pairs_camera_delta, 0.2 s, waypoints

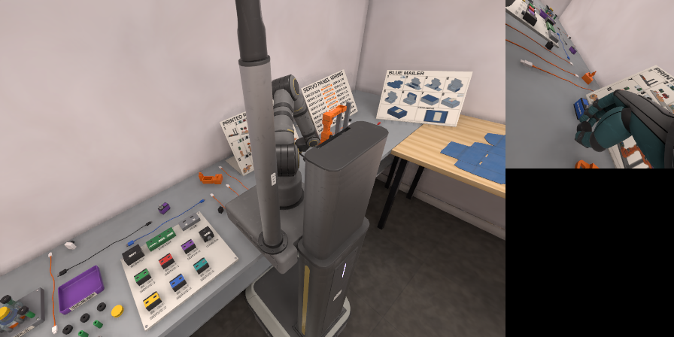R 133 -6 1160, -16 77 62, -98 -20 -1, 14, tips 13 24 104, 20 49 105, 5 52 105. Base. Camera 785, -11 -78 -62

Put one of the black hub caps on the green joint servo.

position x=+29 y=-27 z=+6 rotation rx=+1.1 ry=+1.3 rz=+11.1 grip=-14 thumb thumb_x=+1 thumb_y=+12 thumb_z=-3 index index_x=-1 index_y=-6 index_z=-2 middle middle_x=+0 middle_y=-6 middle_z=-2 | base forward=+0 left=+0 turn_left=+0.0
